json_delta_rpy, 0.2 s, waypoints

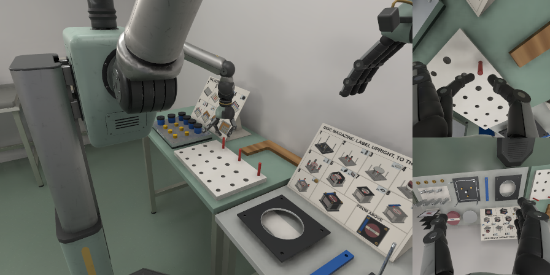R 402 -539 499, 0 0 -100, 0 100 0, 126, tips 0 -75 145, 23 74 147, 0 74 147, -23 74 147. L 572 198 85, 0 0 -100, 71 -71 0, 24, tips 0 21 145, 23 -99 132, 0 -20 147, -23 -99 132. Base. Camera -68 -729 622, 45 77 -45, 87 -50 1

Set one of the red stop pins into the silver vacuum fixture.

{"right": {"position": {"x": 0.3, "y": -0.3, "z": -0.3}, "rotation": {"roll": -0.1, "pitch": -0.1, "yaw": 0.0}}, "left": {"position": {"x": -0.4, "y": 2.4, "z": 0.3}, "rotation": {"roll": 0.7, "pitch": 0.5, "yaw": 0.1}, "thumb": {"thumb_x": 0.0, "thumb_y": -0.1, "thumb_z": 0.1}, "index": {"index_x": 0.0, "index_y": -4.7, "index_z": -4.6}, "middle": {"middle_x": 0.0, "middle_y": -0.3, "middle_z": -0.4}, "ring": {"ring_x": 0.0, "ring_y": -4.0, "ring_z": -4.0}}, "base": {"forward": -0.2, "left": -0.7, "turn_left": 0.0}}
